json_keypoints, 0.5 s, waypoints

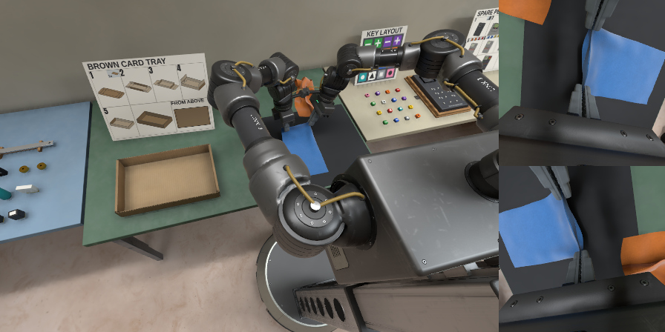R 547 -38 839, -12 22 -97, 99 0 -12, 2. L 540 75 837, -13 -23 -97, -99 1 13, 4. Base. Camera -11 393 1606, 46 -15 -88, -22 -97 4
{"right": {"points": [560.9, -64.5, 954.8, 535.6, -38.1, 839.9, 557.4, -38.2, 837.2]}, "left": {"points": [555.5, 102.4, 952.7, 528.7, 74.8, 838.4, 552.1, 74.7, 835.3]}, "base": [0.0, 0.0, 0.000]}

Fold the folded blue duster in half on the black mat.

{"right": {"points": [539.3, -64.5, 964.9, 521.7, -37.8, 848.7, 542.7, -38.1, 847.4]}, "left": {"points": [536.9, 102.7, 965.7, 517.5, 75.3, 849.9, 539.7, 75.0, 848.4]}}
